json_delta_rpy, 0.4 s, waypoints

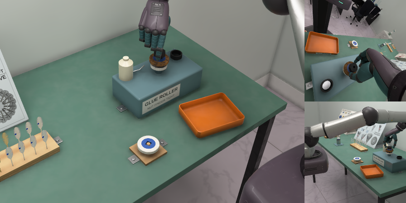R 613 62 147, -1 0 -100, -78 62 0, 23, tips 15 21 125, 15 73 126, 6 43 74, -10 40 66, -21 39 60. Camera -166 581 791, 63 -41 -66, -51 -86 4

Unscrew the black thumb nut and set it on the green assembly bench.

{"arm": {"position": {"x": -0.6, "y": 0.1, "z": 0.0}, "rotation": {"roll": -0.2, "pitch": 0.0, "yaw": -29.0}, "thumb": {"thumb_x": 0.2, "thumb_y": 0.5, "thumb_z": 0.0}, "index": {"index_x": -0.1, "index_y": -0.2, "index_z": 0.0}, "middle": {"middle_x": 0.0, "middle_y": 0.4, "middle_z": -0.5}, "ring": {"ring_x": 0.0, "ring_y": -0.1, "ring_z": -0.1}, "little": {"little_x": 0.2, "little_y": 0.0, "little_z": 0.0}}}
